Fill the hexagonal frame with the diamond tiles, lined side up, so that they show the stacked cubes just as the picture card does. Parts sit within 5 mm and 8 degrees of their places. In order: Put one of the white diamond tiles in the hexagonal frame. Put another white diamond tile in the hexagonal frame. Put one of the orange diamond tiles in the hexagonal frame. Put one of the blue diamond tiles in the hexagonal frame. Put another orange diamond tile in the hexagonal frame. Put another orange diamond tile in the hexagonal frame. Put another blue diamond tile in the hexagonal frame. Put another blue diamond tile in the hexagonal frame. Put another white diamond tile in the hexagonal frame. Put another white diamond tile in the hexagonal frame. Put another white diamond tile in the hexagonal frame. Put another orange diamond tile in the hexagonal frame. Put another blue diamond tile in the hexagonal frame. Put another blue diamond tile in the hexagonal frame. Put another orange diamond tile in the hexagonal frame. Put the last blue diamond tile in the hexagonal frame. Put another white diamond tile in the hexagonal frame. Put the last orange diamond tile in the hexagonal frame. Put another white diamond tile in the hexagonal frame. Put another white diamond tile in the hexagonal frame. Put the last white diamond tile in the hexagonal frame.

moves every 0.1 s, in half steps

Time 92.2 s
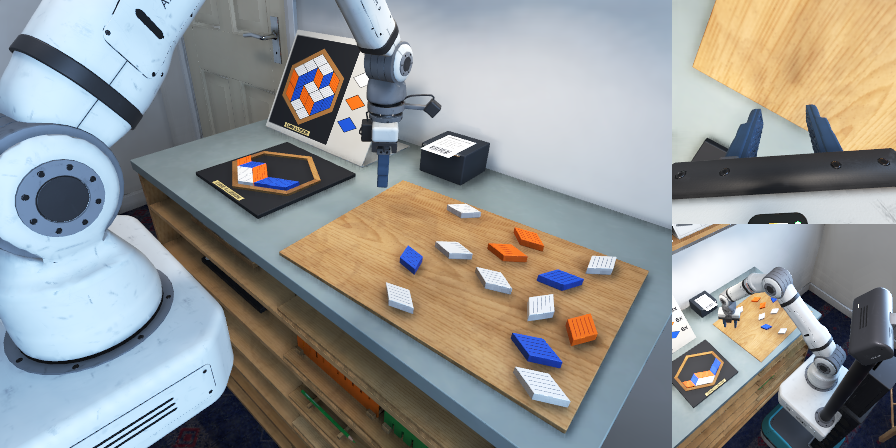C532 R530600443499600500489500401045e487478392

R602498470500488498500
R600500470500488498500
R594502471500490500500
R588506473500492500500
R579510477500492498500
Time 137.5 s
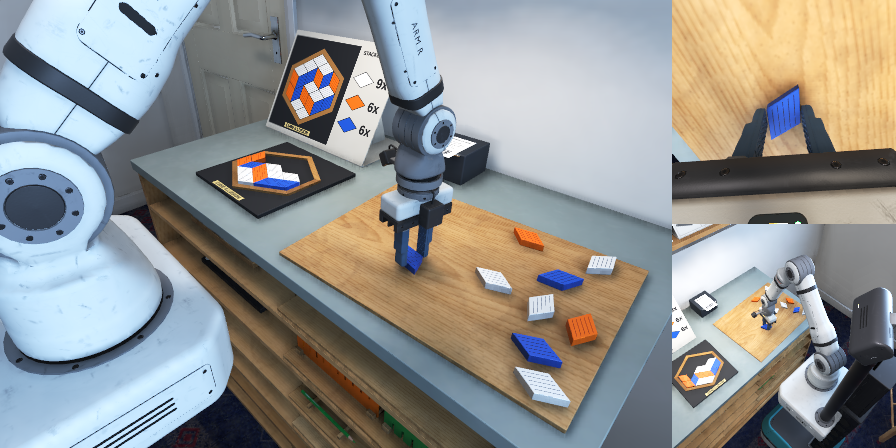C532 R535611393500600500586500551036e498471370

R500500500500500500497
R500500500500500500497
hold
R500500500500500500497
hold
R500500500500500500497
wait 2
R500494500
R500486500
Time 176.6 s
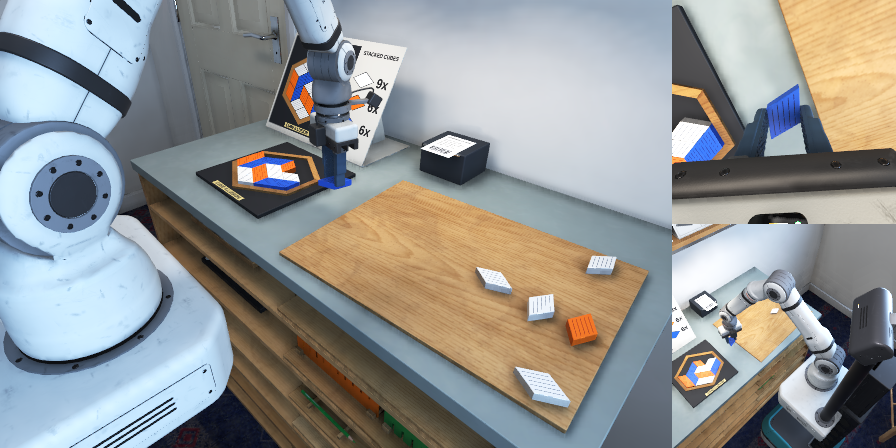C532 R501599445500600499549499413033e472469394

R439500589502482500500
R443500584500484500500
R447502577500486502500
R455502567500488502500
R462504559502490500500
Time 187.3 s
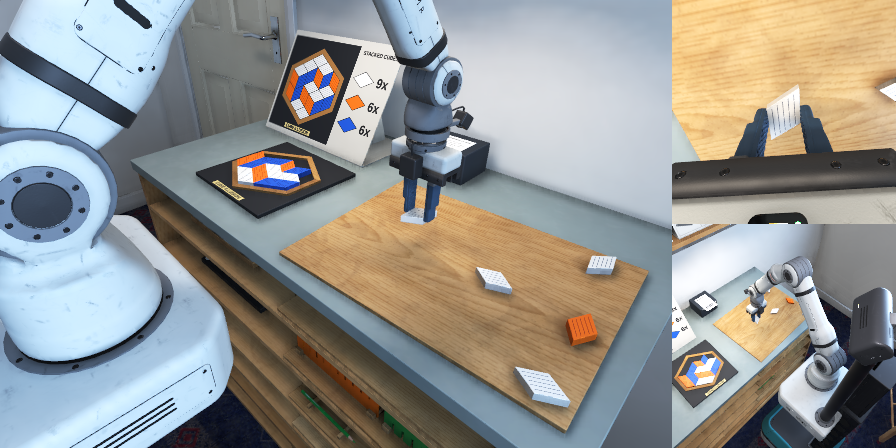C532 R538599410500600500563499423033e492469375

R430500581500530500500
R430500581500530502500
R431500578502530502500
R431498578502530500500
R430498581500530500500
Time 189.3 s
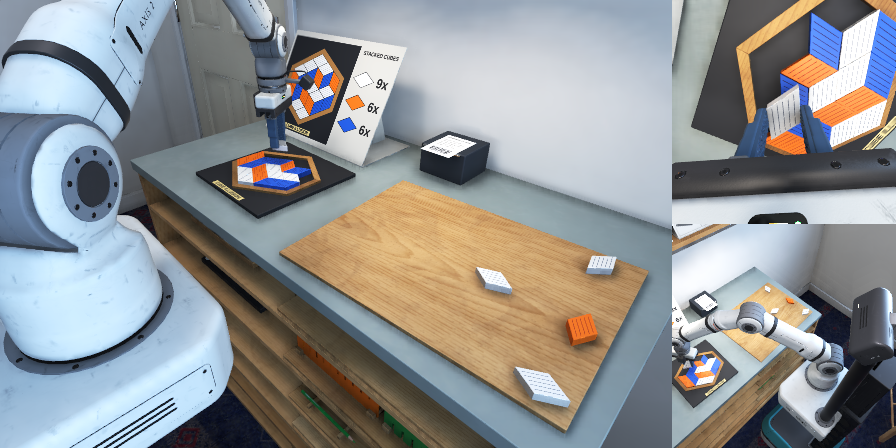C532 R467600495500600499471499404033e453492418

R467516536502508500500
R479520527
R487522517500502500500
R493516506
R496510501
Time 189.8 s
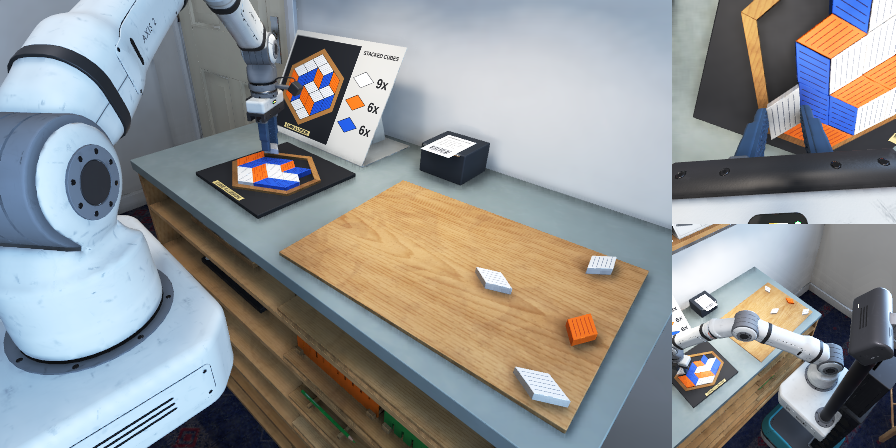C532 R461605501500600499467499406033e450499423

R500506500
hold
hold
R500498498
hold
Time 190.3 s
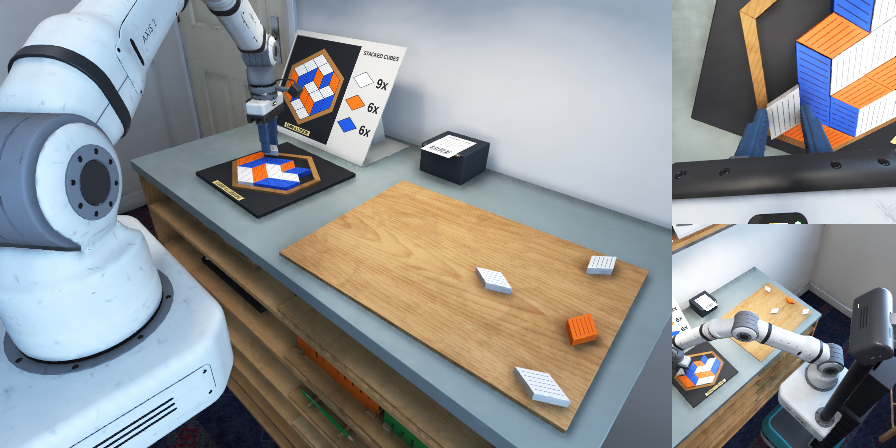C532 R461606501500600500467500406033e450499423

R500500500
R502504500
R502506500
R502510500
R500510500
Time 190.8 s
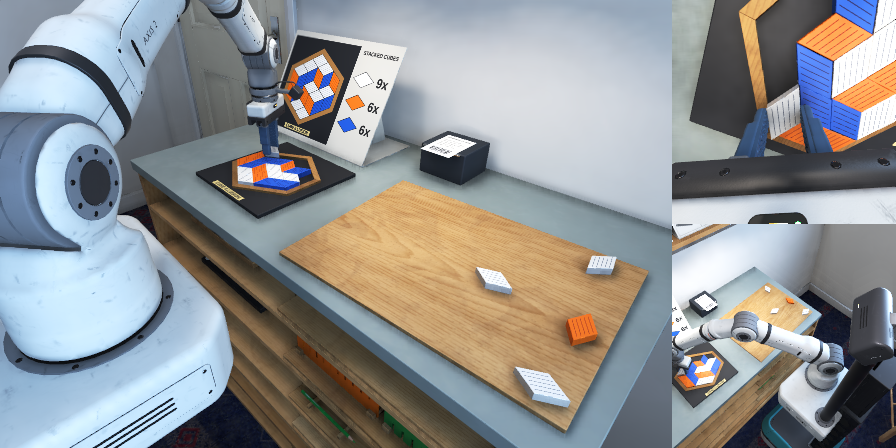C532 R461607501500600500467500406033e450500423

R500512500
R498508498
R498506498
hold
R500502498
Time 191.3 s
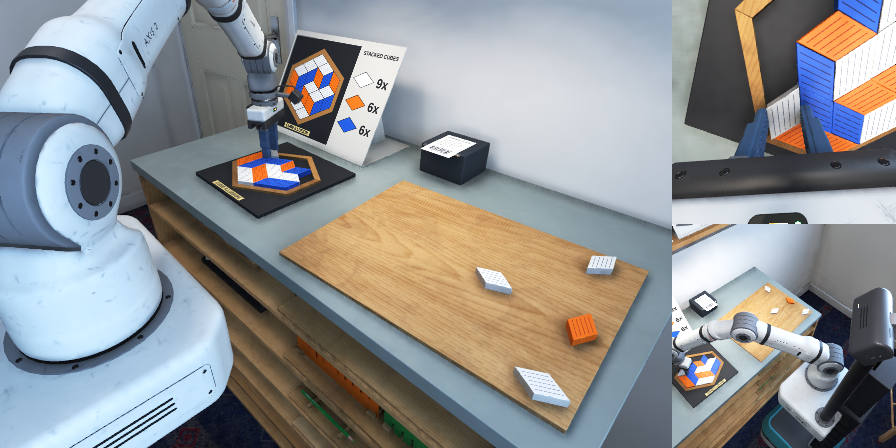C532 R461609501500600500467500406033e450501424

hold
hold
hold
R500498500500500500508
hold
hold
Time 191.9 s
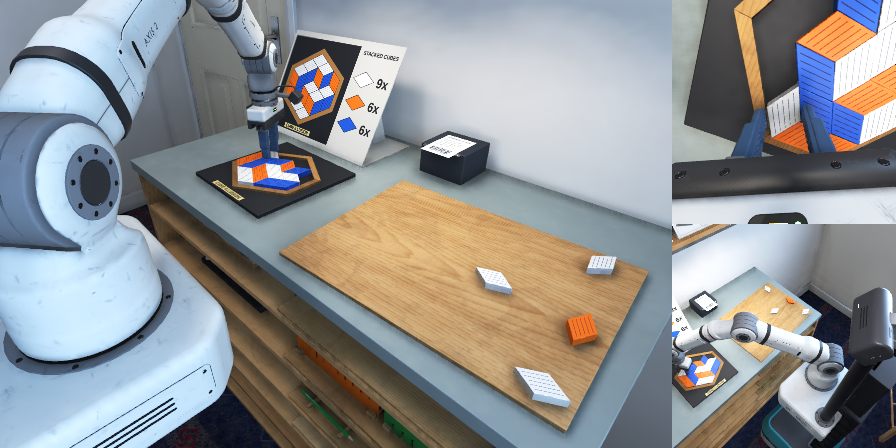C532 R461609501500600500467500406042e450501424

hold
hold
hold
R500494500
R500486500
R502472498
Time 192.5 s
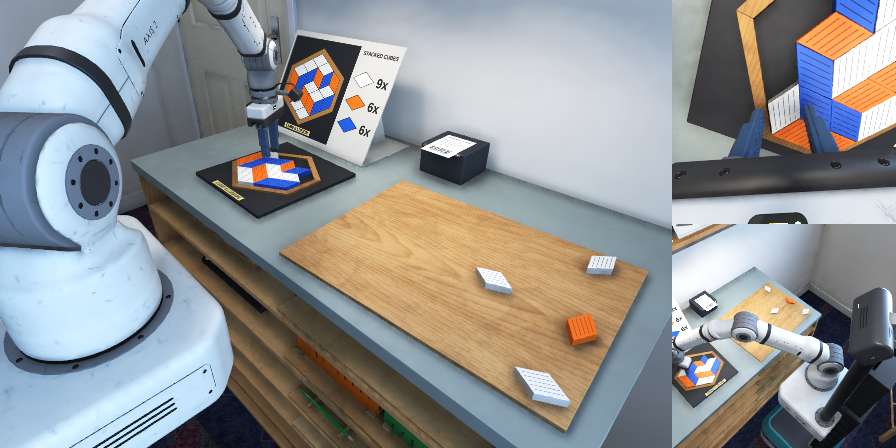C532 R461607501500600500467500406041e450500423

R506464490500500500504
R522466471500498500500
R539474453500496500500
R554482437500494502500
R564490427500494500500
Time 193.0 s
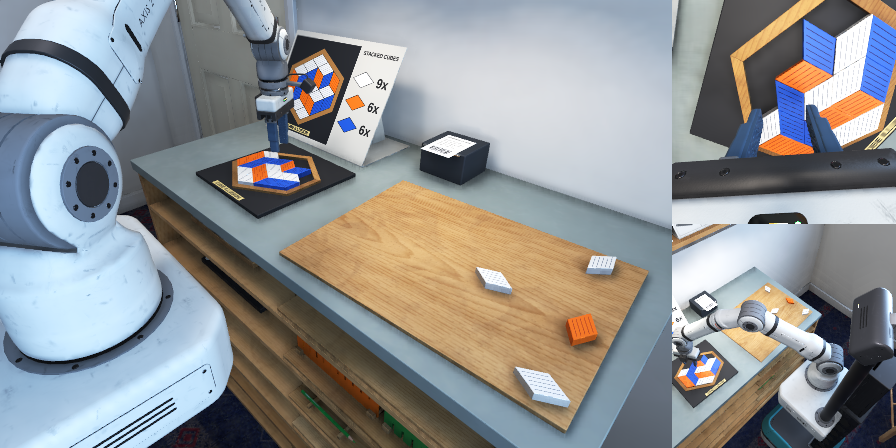C532 R470600490500600500470500405045e454489417

R567496422500494500500
R567498422500492500500
R569500422498492500500
R569500422498490500500
R569500422500490498500
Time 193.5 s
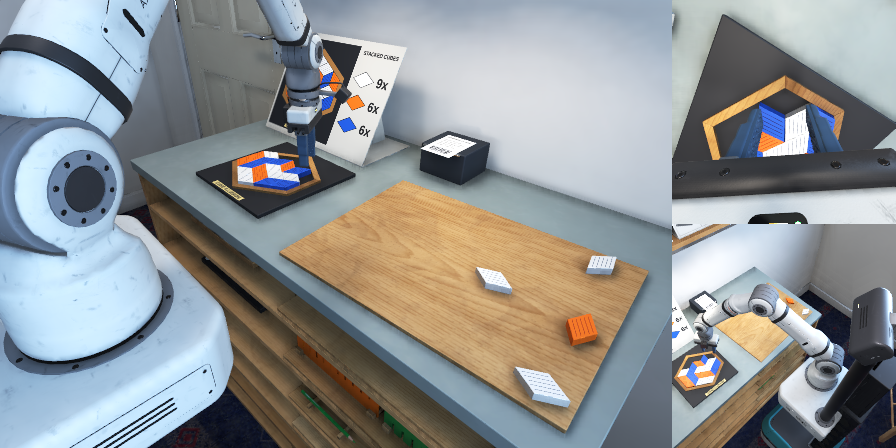C532 R489600468499600500478500403045e464479406

R569500422500490498500
R569500422498490500500
R569502422498490500500
R569500422500490500500
R567498420500490498500
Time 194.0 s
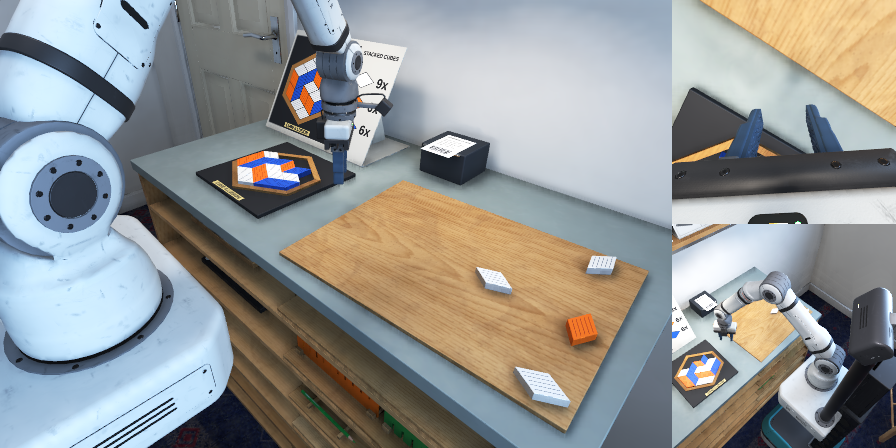C532 R507600447499600500487500401045e474473396

R569498420500490498500
R569498422500490500500
R569498422498490500500
R567498422498490500500
R567500422500490498500
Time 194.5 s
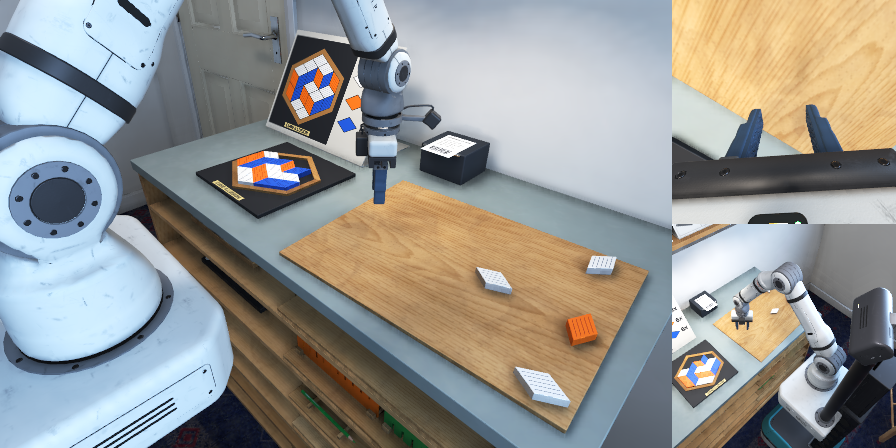C532 R525600425499600500496500400045e484469384

R567500422500488498500
R567500422500488500500
R567500422498490500500
R569500420498490498500
R569500420500490498500
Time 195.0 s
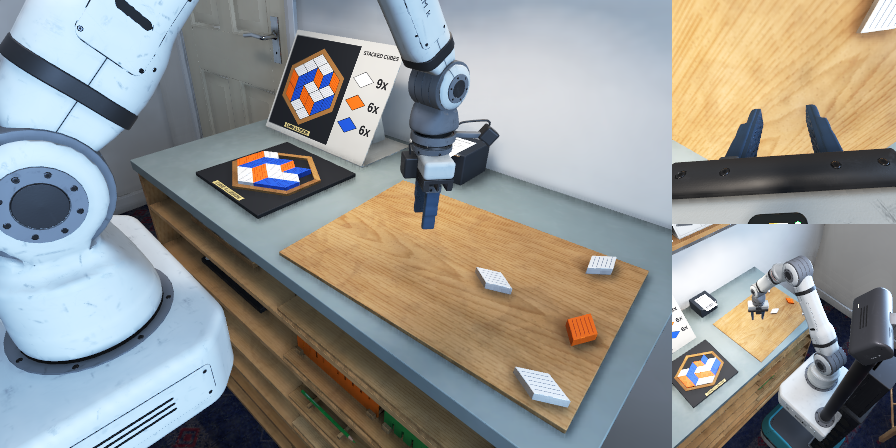C532 R541600406500600500506500400045e494469373

R569502420500490500500
R569502422500490500500
R569500422500490498500
R567498420498490498500
R569498422498492500500
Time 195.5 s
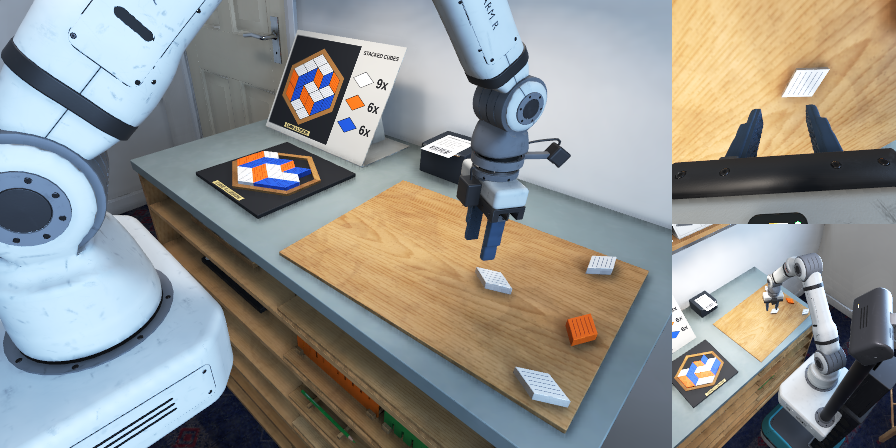C532 R561600382500600500516500401045e504472361

R569500424500492500500
R569500422500492500500
R565500422500492498500
R562502427500494498500
R557506432498494500500
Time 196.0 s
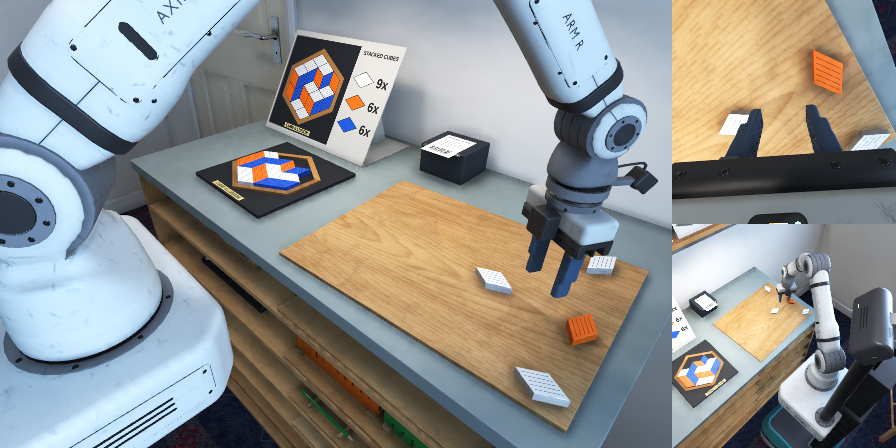C532 R579601361500600500523500403045e513477349

R551510442
R543518452500496498500
R532528467
R518536480
R508534492500500500500
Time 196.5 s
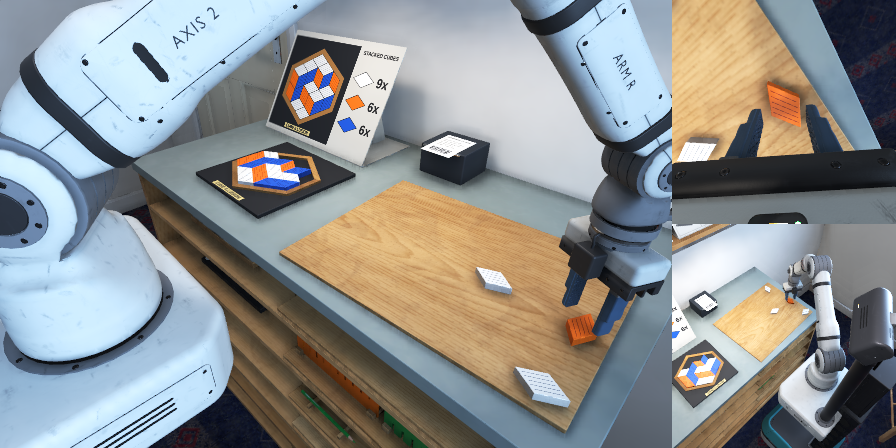C532 R587608351500600500525500403045e520485343

R502528498
R500520500
R500512500
hold
hold
R500500500
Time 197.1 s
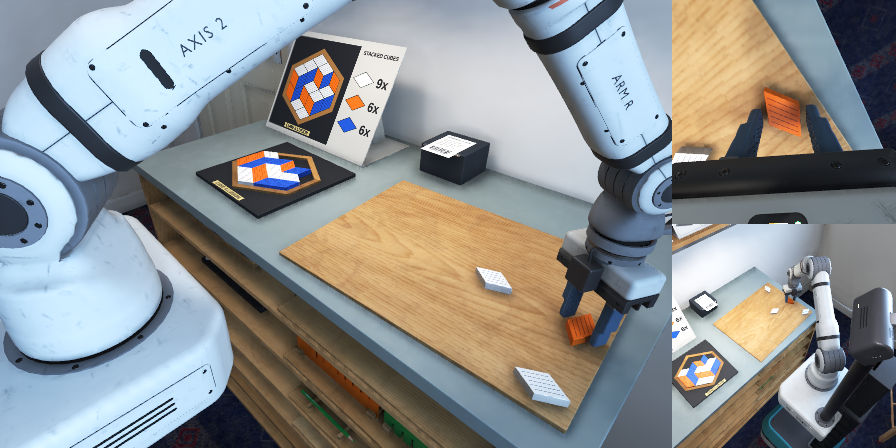C532 R587612351500600500525500403045e522488343

hold
R500500500500500500497
hold
hold
R500500500500500500497
hold
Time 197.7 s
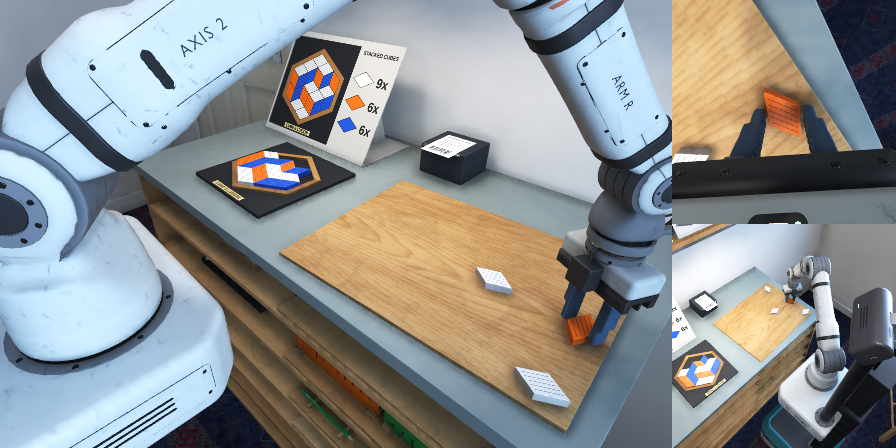C532 R587612351500600500525500403039e522488343

R500500500500500500497
hold
R500498500500500500497
hold
R500500500500500500497
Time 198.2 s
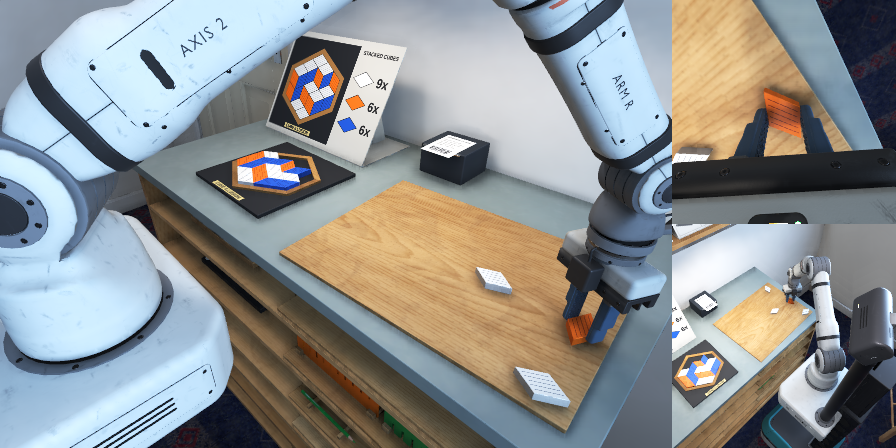C532 R587611351500600500525500403034e522488343

hold
R500500500500500500497
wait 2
R498492500
R498484500
R498470500
R495458505500498500500
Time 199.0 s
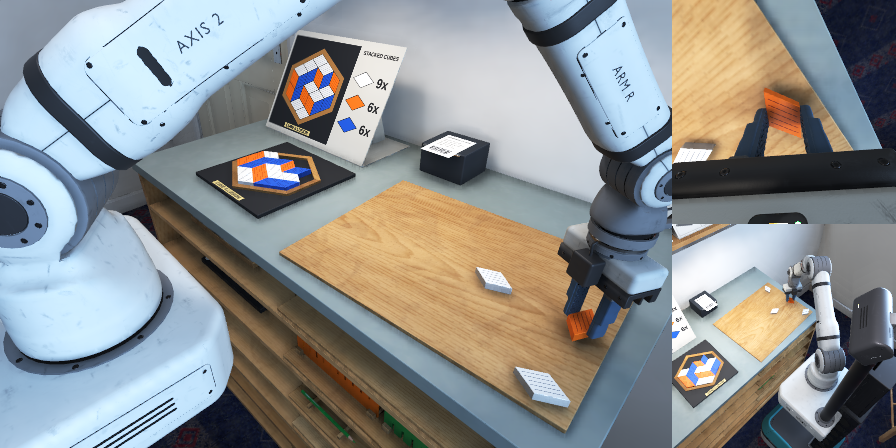C532 R587608351500600500525500403033e520486343

R480454521
R463458539500496500500
R447470559500494500500
R438482571500494500500
R431492578500494500500
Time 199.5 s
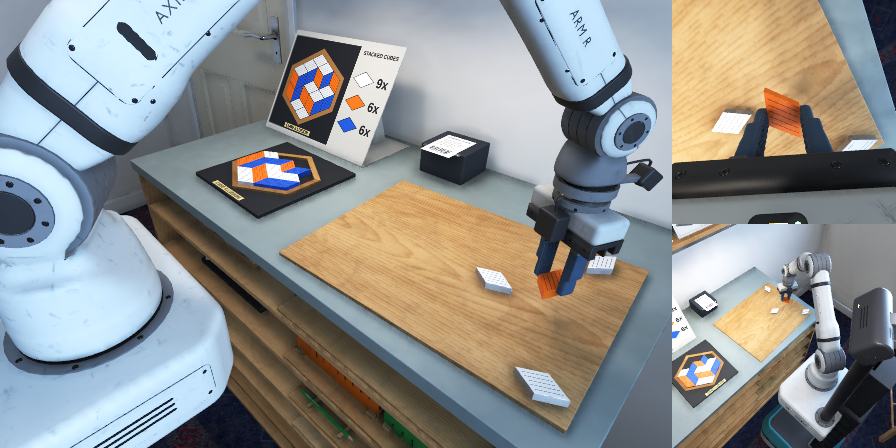C532 R577599364500600500529500404033e512476349

R431498578500492500500
R429500579500490502500
R429500579500490502500
R429500579500492500500
R427500579500492500500
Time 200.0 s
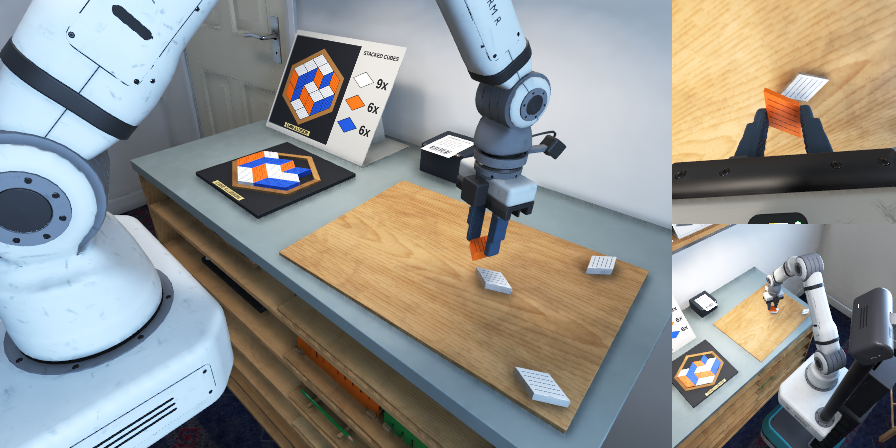C532 R560599383500600499536499407033e502471361

R429500579500490502500
R431500578500490502500
R429500579500490500500
R427498579502490500500
R427498579502490502500
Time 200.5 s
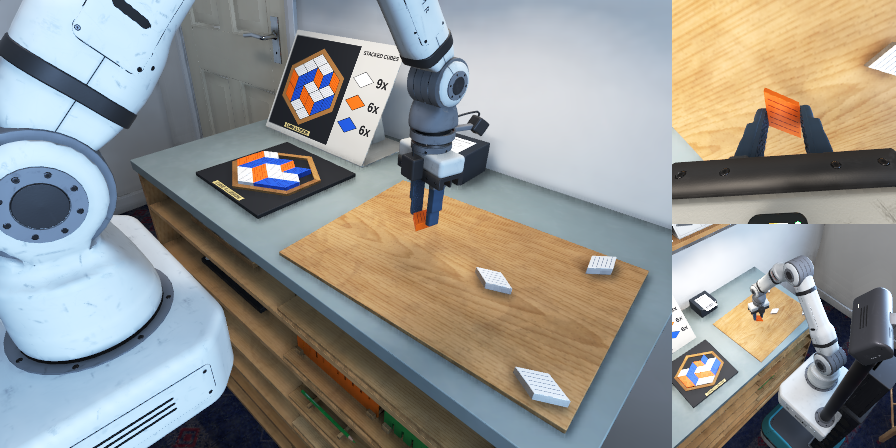C532 R539599407501600499545499411033e492468373

R431500580500490502500
R430502581500490500500
R430502581500490500500
R429498579502490502500
R431498578502490502500
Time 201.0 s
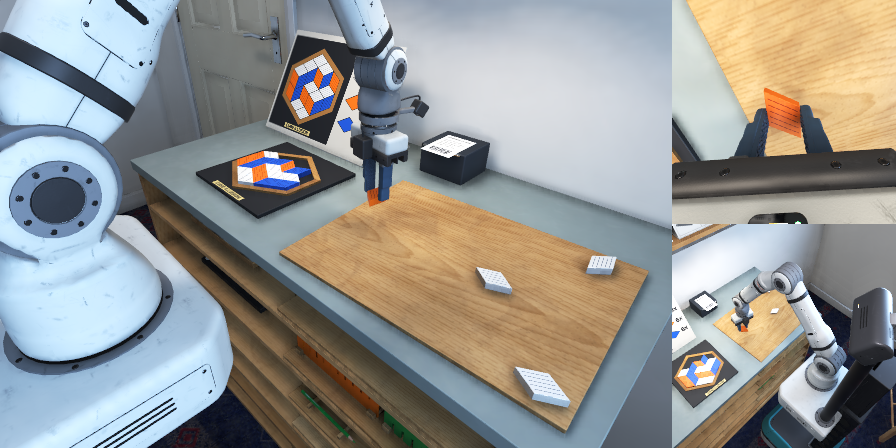C532 R521599429500600499553499415033e482469385

R431498578500490500500
R429500579500490500500
R429500579500492502500
R431500576500492502500
R434500572502492500500
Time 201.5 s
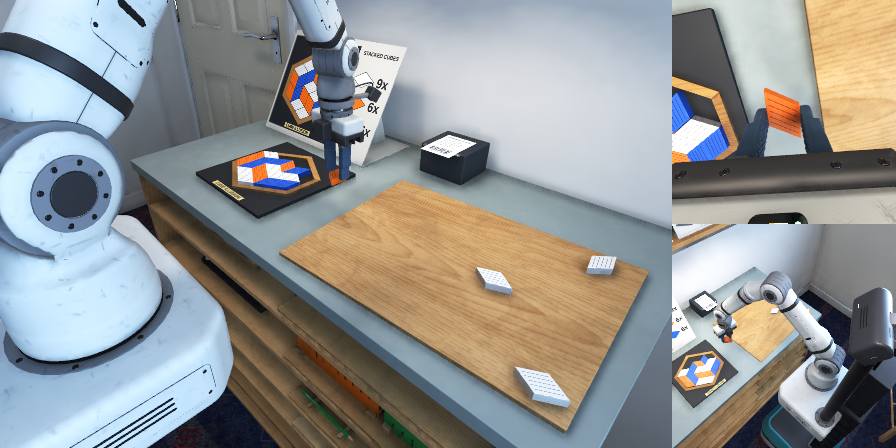C532 R502599450500600499560499420033e472472396

R439502568502494500500
R446502561500494502500
R452506553
R461512545502496500500
R469516535
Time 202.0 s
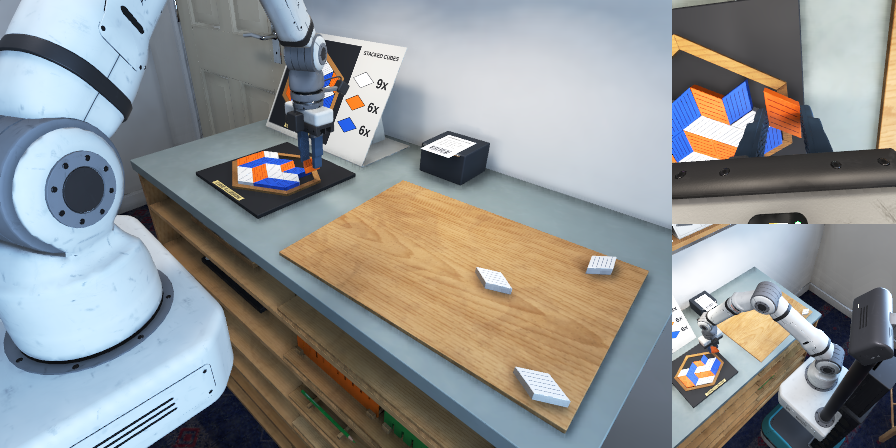C532 R488601466500600499564499423033e465477405

R479520525
R487520515
R493518506
R498512502
hold
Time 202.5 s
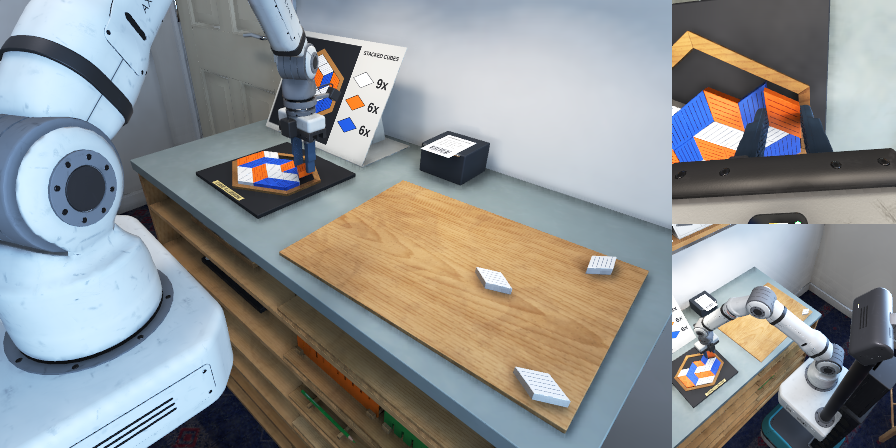C532 R485606470500600500565500424033e464481409

hold
hold
R500500498500498500500
R500504500
R500508500
R500510500
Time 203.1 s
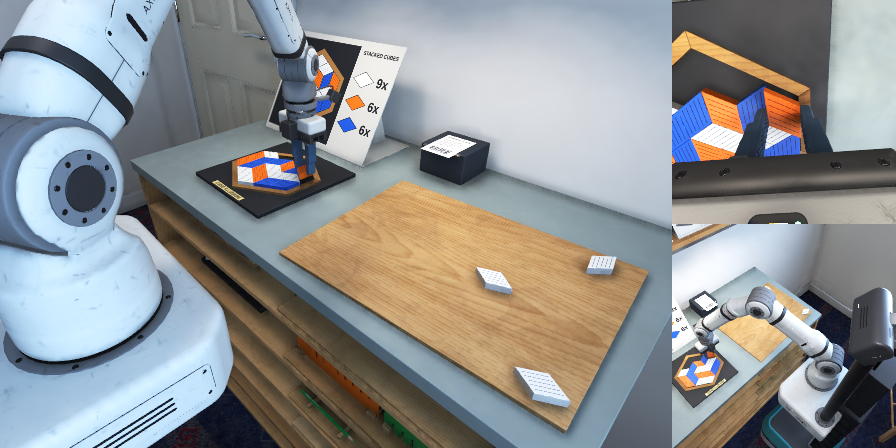C532 R485607470500600500565500424033e464482409

R500510500
R500508500
R500508500
R500506500
R498504500
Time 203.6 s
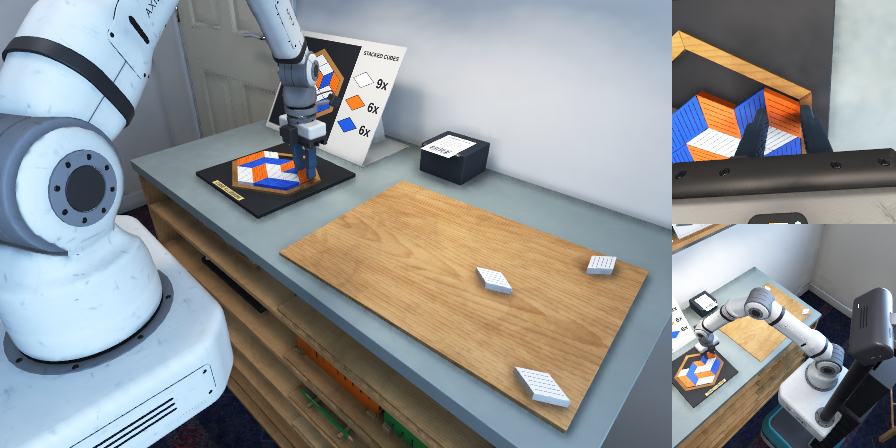C532 R485609470500600500565500424033e464483410

hold
hold
hold
R500500498500500500508
hold
hold
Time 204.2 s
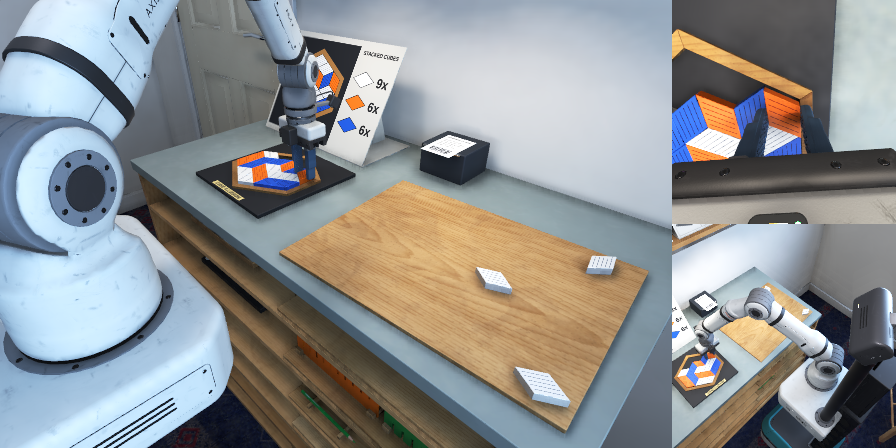C532 R485609470500600500565500424039e464483410

hold
hold
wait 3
R500492500
R502484500500500500504
R505472495
